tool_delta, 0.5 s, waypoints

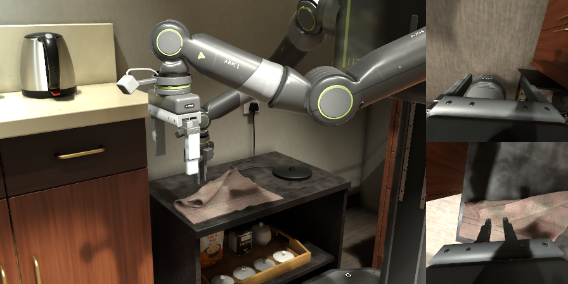R -47 539 1318, 0 100 0, 56 0 83, 26. L -70 257 730, 0 100 0, -56 0 83, 110. Camera 1083, 0 30 95, 100 0 0

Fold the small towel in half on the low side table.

R497478505500500483500 L500500500500500500500
